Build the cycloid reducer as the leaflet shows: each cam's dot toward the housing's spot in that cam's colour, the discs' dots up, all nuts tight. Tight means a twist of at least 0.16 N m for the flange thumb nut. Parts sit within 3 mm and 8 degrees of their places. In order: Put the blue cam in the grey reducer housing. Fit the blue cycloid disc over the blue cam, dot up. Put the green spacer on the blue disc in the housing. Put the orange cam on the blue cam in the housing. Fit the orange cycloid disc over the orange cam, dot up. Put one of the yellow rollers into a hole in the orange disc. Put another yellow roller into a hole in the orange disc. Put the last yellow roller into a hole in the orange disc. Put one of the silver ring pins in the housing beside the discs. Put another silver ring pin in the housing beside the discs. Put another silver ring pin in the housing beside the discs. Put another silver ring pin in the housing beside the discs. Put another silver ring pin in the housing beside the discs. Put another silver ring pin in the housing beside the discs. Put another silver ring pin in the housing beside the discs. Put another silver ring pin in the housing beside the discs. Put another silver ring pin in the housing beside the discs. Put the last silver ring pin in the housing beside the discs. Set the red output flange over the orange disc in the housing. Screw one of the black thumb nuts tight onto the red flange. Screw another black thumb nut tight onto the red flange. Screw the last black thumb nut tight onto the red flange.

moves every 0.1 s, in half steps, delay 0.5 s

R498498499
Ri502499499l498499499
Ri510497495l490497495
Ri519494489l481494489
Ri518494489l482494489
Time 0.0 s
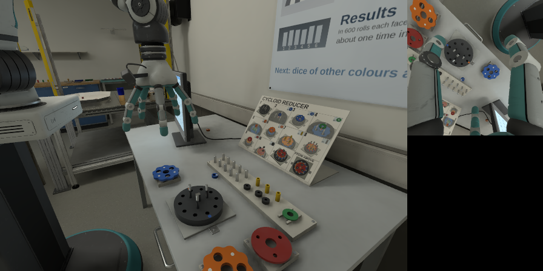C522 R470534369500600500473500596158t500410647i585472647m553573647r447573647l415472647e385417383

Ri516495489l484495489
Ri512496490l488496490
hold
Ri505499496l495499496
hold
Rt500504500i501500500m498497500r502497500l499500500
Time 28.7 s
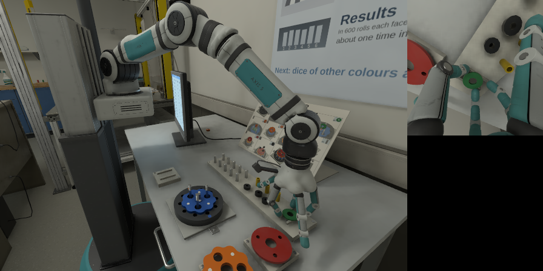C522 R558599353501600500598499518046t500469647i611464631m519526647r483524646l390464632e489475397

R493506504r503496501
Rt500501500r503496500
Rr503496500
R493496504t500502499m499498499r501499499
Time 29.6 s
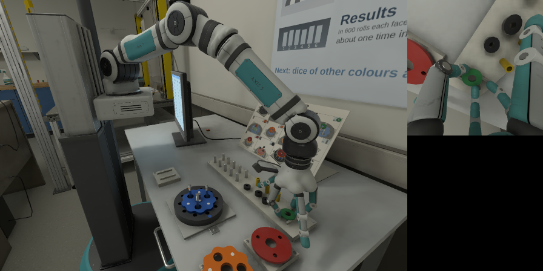C522 R558599353501600499598499518041t500468647i611464631m518526647r488517646l390464632e489475397

R381444528501492502500t500501502m499499502r500500502
R370476529501490502500r502498501
R366494530501490502500t500505500m497495500r503496500
R365498532499492502500t500505500m497495500r503496500
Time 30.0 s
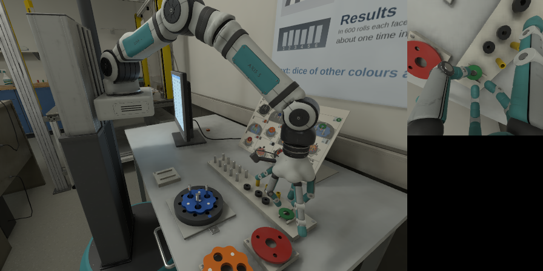C522 R555589354501600500598499519031t500474645i609465633m516522645r490514645l393465635e485465399

R367500531500492500500t500505500m496495500r503496500
R372500528502492501500t500505500m496495500r503496500
R396502524501492502500t500505500m496495500r503496500
R429510516t500505500m496495499r503495500
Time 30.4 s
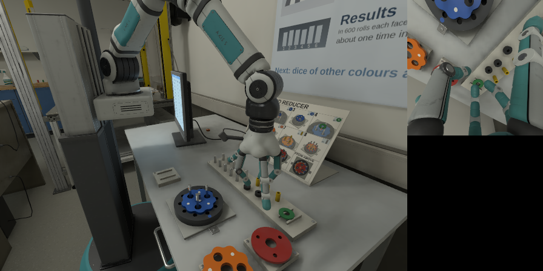C522 R531576359501600500597499524031t500474647i609465632m515521647r489514647l392465633e471443403

R462532509499498502500t500505500m496495499r504495501
R487554503t500505500m496495500r504494502
R498554501t500505500m497496500
R500538500t500505500m496495500
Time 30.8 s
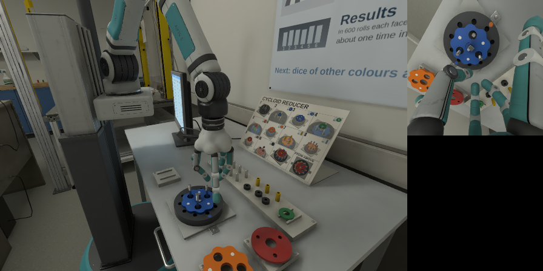C522 R502576365501600500595499530019t500480647i610465632m512516647r493510647l392465633e458431405

R499520502t500505500m495493501
Rt500506500m494493501
Rt500505499
Rt500505497i502499498m493492496r505497498l497499497
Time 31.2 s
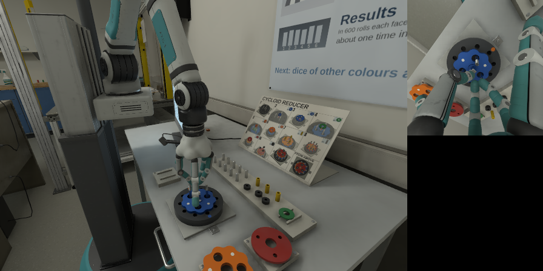C522 R492583367501600500594499533008t500486647i610465632m508511647r495506649l392465633e457432403

Rt500505497i500499500m493492496l499500499
Rt500505497i499500501
R500492500i498500501m493494496l500501500
R498476499t500504497i498501501r505497497
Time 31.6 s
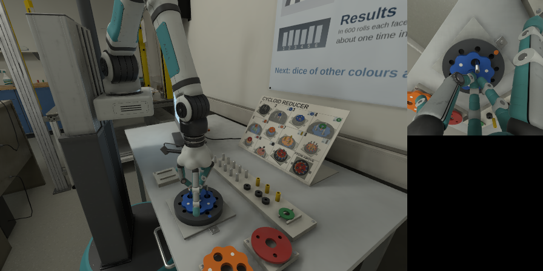C522 R492589367500600500594500533001t500491648i610465632m507508651r496503650l392465633e460435400

R500462500t500502498m495495497r504498498l498499499
R504452501500498500500t500491500i502499498m502505500r497507501l498499498
R515458498500496500500t500479501i505498496m508513498r487520500l496498497
R535476493500492500500t500476501i506498495m512520496r483526497l493498494
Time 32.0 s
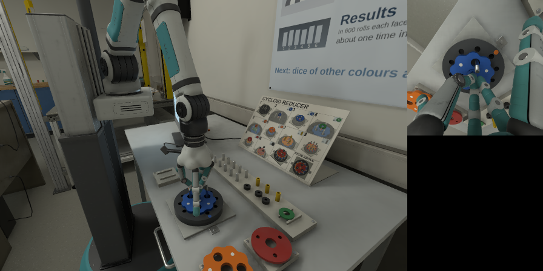C522 R492589367500600500594500533000t500492647i609464633m507506651r495503650l394465635e460435400

R553494487500488500500t500479499m514521497
R566500485500486500500t500488499m510515499
R571498484500486500500m507510499l498499498
R571498484500486500500m503505499r499503500
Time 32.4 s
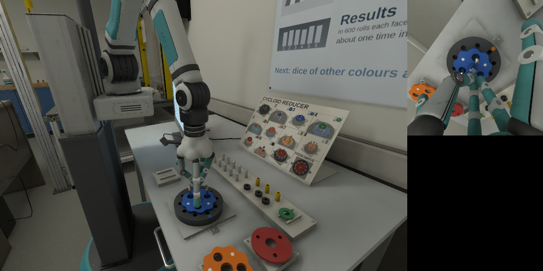C522 R493580367500600500594500534003t500488647i608465633m507506651r494504650l394466635e456431404

R571498484500484500500m501503499
R571498484500484500500m500501500
R571498484501484498500
R571498484501486498500
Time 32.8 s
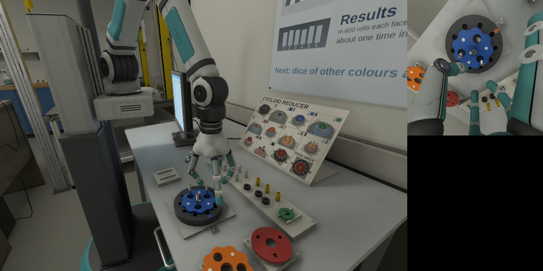C522 R505579364500600500591500542053t500464647i613463629m520526647r479528647l388464630e460433404

R571498484499486498500
R571498484498484499500
R569500483500484500500
R569506483501486498500
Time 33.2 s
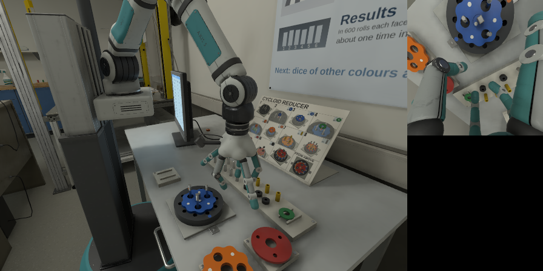C522 R522579360500600500585500553058t500463647i613463629m522530646r478530647l387463629e468439403

R569522483499486498500
R564548486499486498500
R551560489500488500500
R531548492
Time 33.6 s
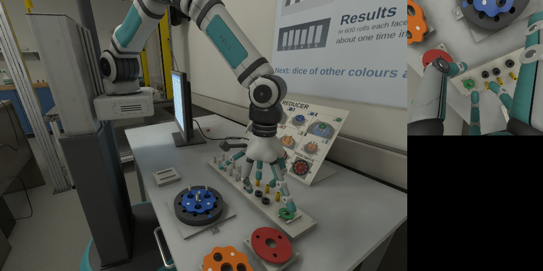C522 R538579357499600500578500563058t500463647i613463629m522529647r478530647l387463629e475447401

R513526497499498498500
R502508501
hold
hold
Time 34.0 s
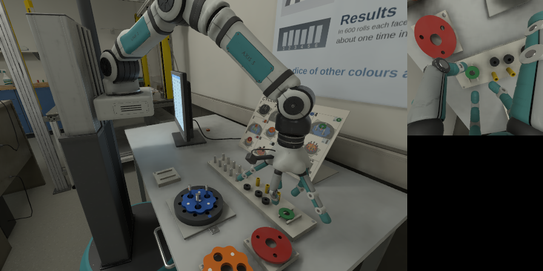C522 R553587353500600500571500571058t500463647i613463629m522529647r478530647l387463629e483461399

R499504502
R499512502
R498524501
R498534501t500502500m499499500r502498500
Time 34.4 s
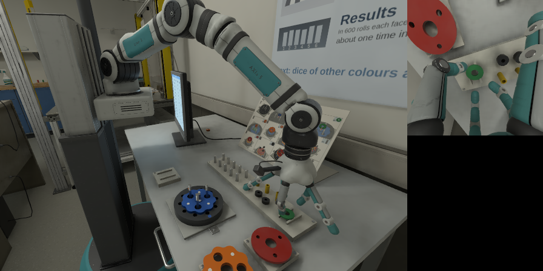C522 R556592352500600500569500572058t500463647i613463629m522529647r478530647l387463629e487469398

R498528501t500505500m497496500r503496500
R498516501t500505500r503495500
R498504499t500505500m497496500r503495500
R498500501t500505500m497496500r503495500
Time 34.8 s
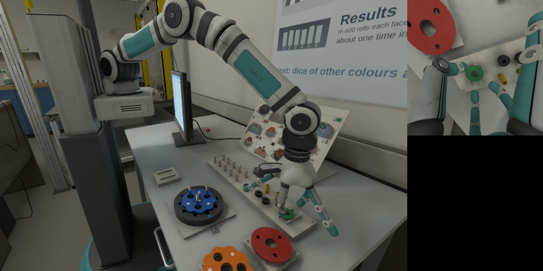C522 R556594352500600500570500572058t500463647i613463629m522529647r478530647l387463629e487470398

Rt500505500m497496500r504496500
Rt500505500m497496500r504495500
Rt500505500m497496500r504495500
Rt500500499m497496500r500499499
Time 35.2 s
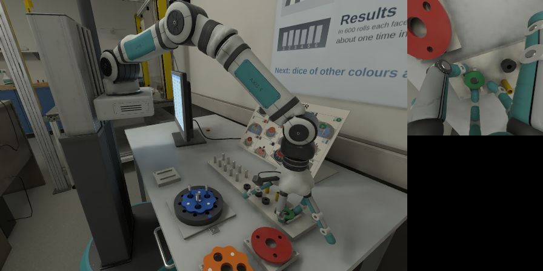C522 R556600353500600500570500572049t500468647i613463629m519526647r481526647l387463629e488475397

R498496501t500504498m498498499r502496498
R498484501t500509496i496501503m496495497r505493496l502501502
R496464501t500514494i494502505m494493495r508490495l505502505
R482430504500502500500t500511496i494502505m495494497r506491496l507502506
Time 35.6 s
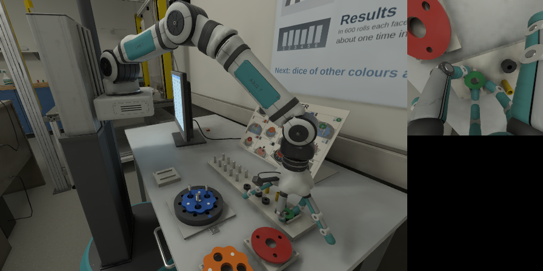C522 R556600353500600500570500572039t500472647i613463629m516522647r484522648l387463629e488475397

R462404509500504500500i494502505m496494497l507502506
R429400516500510500500t500510496i494502505m495493497l506502505
R399414522500514500500t500512494i494502505m494492495r507489494l506502505
R379442526502518501500t500513494i494502504m493491495r507488494
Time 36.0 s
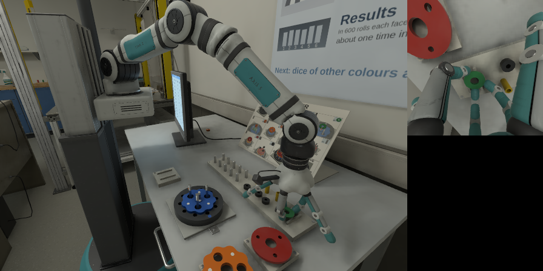C522 R556598353500600500570500572037t500473647i611464631m515521647r485522647l388464630e488474397

R368474529502520501500i494502504l504501503
R363494532501520502500i494502504
R363498532501520502500i493502504
R370498529499518502500i493502504
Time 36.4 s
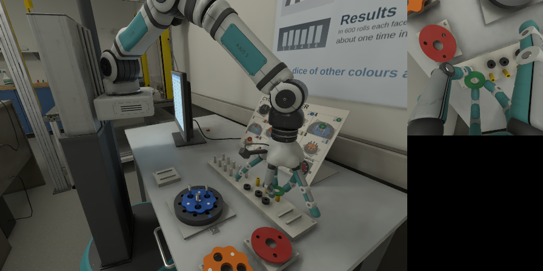C522 R545579355501600499573500568036t500474647i604466636m516521647r485522647l395466637e481456400

R383500527499516502500
R416510521501512502500i496502502m493492495
R453524512502508501500
R480550505
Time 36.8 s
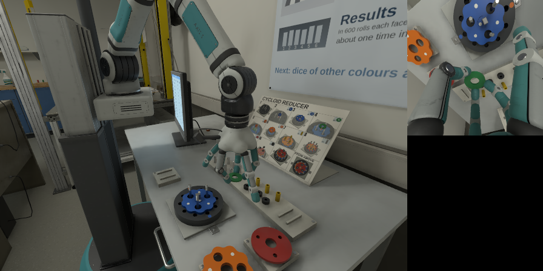C522 R516574361501600500583499556036t500474646i597468641m515520646r485521647l400467640e465436404

R494572500499500502500
R500564500
R502540501
R499516502
